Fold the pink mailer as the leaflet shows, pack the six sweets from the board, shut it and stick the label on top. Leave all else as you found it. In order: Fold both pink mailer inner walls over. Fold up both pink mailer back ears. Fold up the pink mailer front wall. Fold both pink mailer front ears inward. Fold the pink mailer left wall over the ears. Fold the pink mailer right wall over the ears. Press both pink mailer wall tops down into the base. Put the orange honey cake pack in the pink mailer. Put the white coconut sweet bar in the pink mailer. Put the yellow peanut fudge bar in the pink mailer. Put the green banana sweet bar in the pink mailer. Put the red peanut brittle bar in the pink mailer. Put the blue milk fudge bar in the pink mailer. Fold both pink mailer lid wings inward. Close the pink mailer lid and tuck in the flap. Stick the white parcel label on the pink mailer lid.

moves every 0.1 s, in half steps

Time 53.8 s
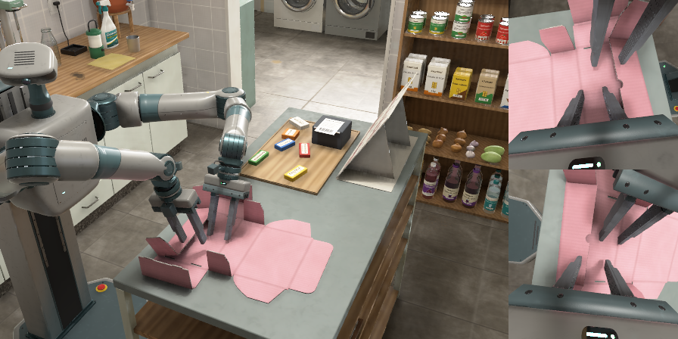C532 R451740545527596508590478463056e383637483 L468746555482589459408500540045e474691667

R474458504498500498500e474468504
R459448517495500503500
R446446529493502505500
R452454530493502505500
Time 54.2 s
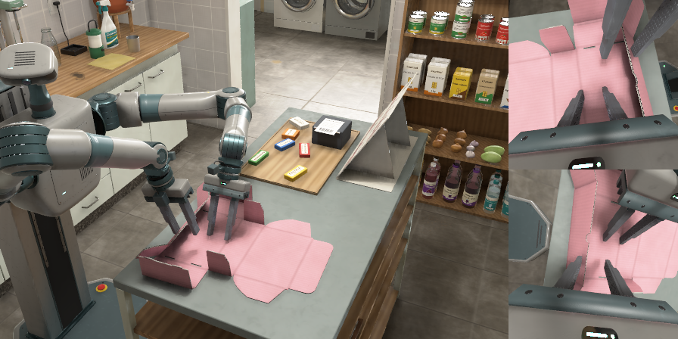C532 R445733547526596505590478463055e379631485 L468746555482589459408500540045e474691667

R460462524493502503500
R459464511498500502500
R444464502502500502500
R421466488507500506500
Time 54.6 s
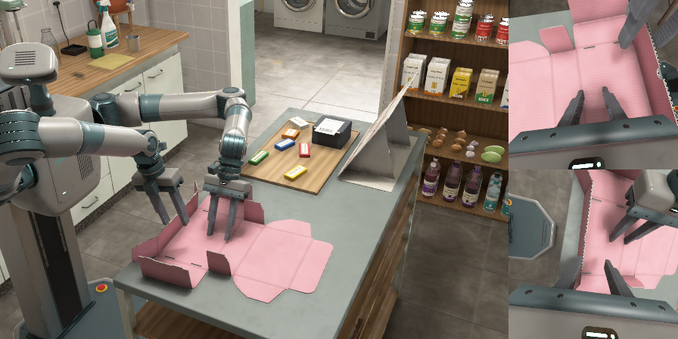C532 R438727549525597504590478463055e375626487 L468746555482589459408500540045e474691667

R401470477512500511500e421500439
R385480466517498514500
R378490460521498517500
R382496459522498519500
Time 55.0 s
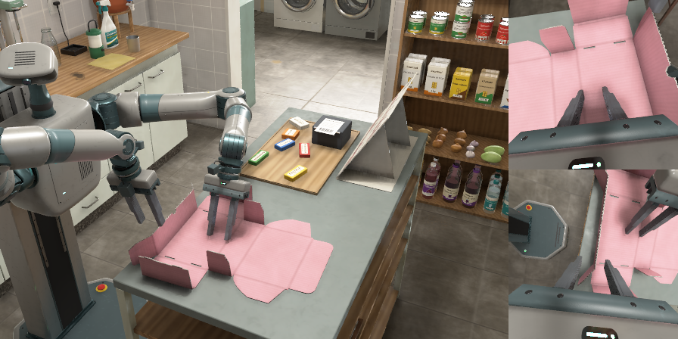C532 R420724544518597512592488462055e361627475 L468746555482589459408500540045e474691667

R391498463520498519500
R416498473515498516500
R438498482512498511500e448530459
R463498490
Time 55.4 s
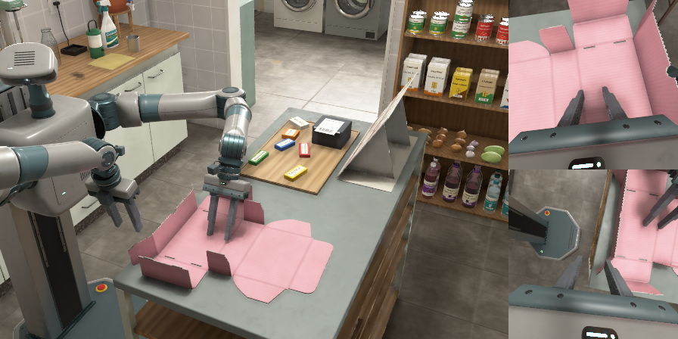C532 R407723539511597521592498462055e348634464 L468746555482590459408500540045e474691667

hold
R492500498
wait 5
R502500500
hold
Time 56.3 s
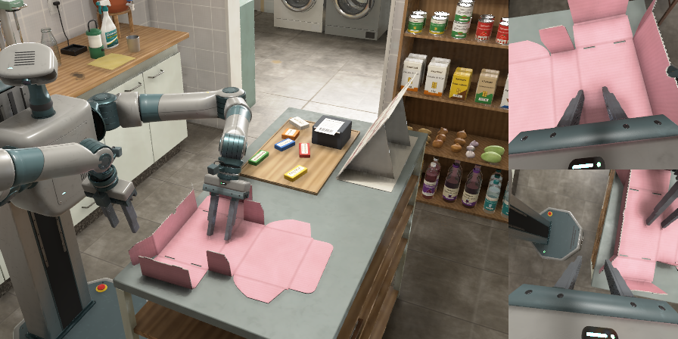C532 R406723539510597522593499462055e346635463 L468746555482590459408500540045e474691667

hold
hold
hold
R499510506
R497524512
